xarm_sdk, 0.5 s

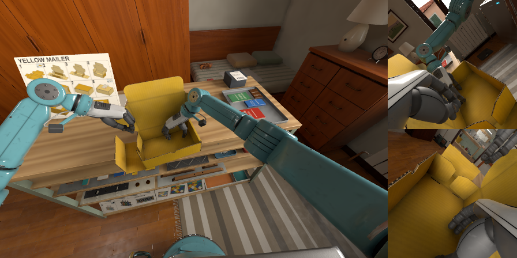R 560 50 837, 0 1 -100, -5 100 1, 52, tips 16 13 124, 21 80 125, 4 80 125. L 501 214 957, 4 -17 -99, -23 96 -17, 0, tips 16 -55 120, 22 -59 125, 5 -48 123. Base. Head -4 48. Camera 155 -6 1332, 67 -5 -74, -7 -100 0
right.set_servo_cartesian([559.8, 49.5, 837.4, 179.5, -0.1, -176.9])
right.set_gripper_position(458)
right.move_thumb(15.7, 13.4, 124.4)
right.move_index(20.7, 80.1, 125.4)
right.move_middle(4.2, 80.2, 125.2)
left.set_servo_cartesian([501.4, 213.5, 957.5, -170.1, -0.2, -166.6])
left.set_gripper_position(0)
left.move_thumb(15.6, -54.9, 120.1)
left.move_index(21.7, -59.0, 124.7)
left.move_middle(4.8, -47.9, 123.1)
base.move(0.0, 0.0, 0.0)
head.move(-4.0, 48.1)

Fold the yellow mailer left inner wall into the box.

right.set_servo_cartesian([558.5, 46.8, 824.3, 180.4, -0.3, -171.8])
right.set_gripper_position(471)
right.move_thumb(5.9, 12.4, 124.4)
right.move_index(20.6, 80.0, 125.4)
right.move_middle(4.2, 79.6, 125.3)
left.set_servo_cartesian([503.2, 213.6, 956.3, -170.2, -0.3, -166.6])
left.move_thumb(19.2, -74.0, 108.7)
left.move_index(20.1, -41.6, 117.3)
left.move_middle(4.9, -42.2, 119.8)
